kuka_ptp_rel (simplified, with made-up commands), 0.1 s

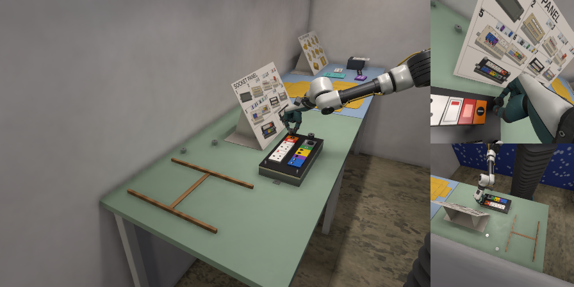R joints -12 54 70 23 -43 62, 315 -691 68, 0 0 -100, 53 -85 0, 10, tips 18 29 125, 15 64 126, 7 45 69, -10 42 62, -21 41 56. Torso joints 454. Base. Camera 667 355 599, -2 -87 -48, -100 5 -4

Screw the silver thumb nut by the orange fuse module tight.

GRIP(14.5)
SET_thumb({thumb_x 0.1, thumb_y -2.3, thumb_z -0.1})
SET_index({index_x -0.5, index_y 2.3, index_z 0.1})
